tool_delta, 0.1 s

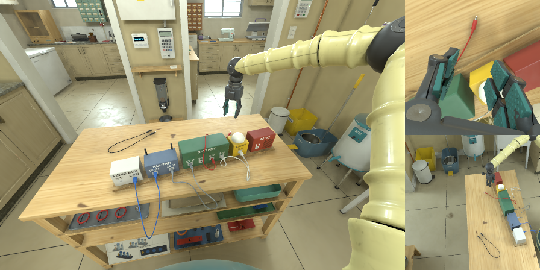R 158 430 743, 1 100 1, 88 0 -47, 50. Base. Camera 631, 0 62 78, 100 0 0

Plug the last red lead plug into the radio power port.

R518482545500501509500 B500500500
